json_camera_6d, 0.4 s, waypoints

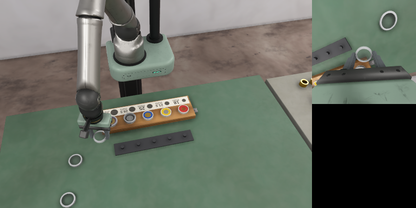R -216 120 1011, -1 62 79, -100 -8 5, 51. Base. Camera 919, 0 -64 -77
{"arm": {"position": [-0.216, 0.120, 1.011], "rotation": [-0.093, 0.782, -0.616, -0.996, -0.077, 0.052], "gripper": 0.051}, "base": [0.000, 0.000, 0.000]}

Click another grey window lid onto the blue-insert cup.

{"arm": {"position": [-0.083, 0.042, 1.051], "rotation": [0.045, 0.883, -0.468, -0.999, 0.031, -0.036], "gripper": 0.041}, "base": [0.000, 0.000, 0.000]}
